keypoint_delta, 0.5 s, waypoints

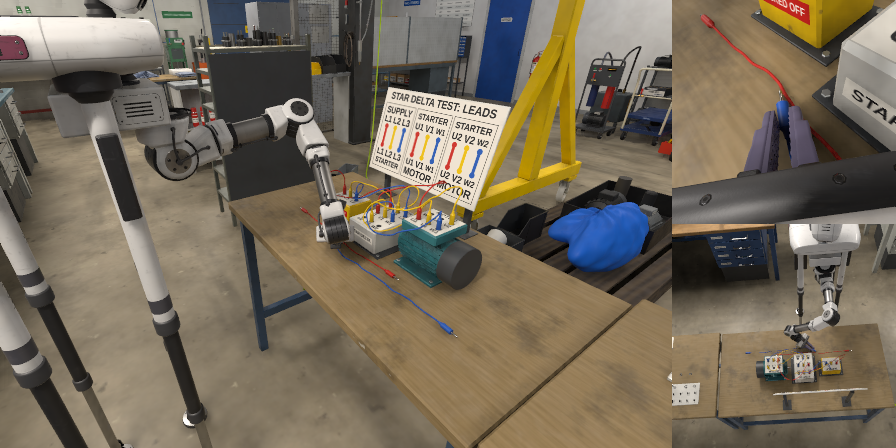R -10 588 1018, -3 56 83, 100 0 4, 12. Base. Camera 610, 0 47 88, 100 1 0

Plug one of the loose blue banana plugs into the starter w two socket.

R501395486507509493483505496 B500500500
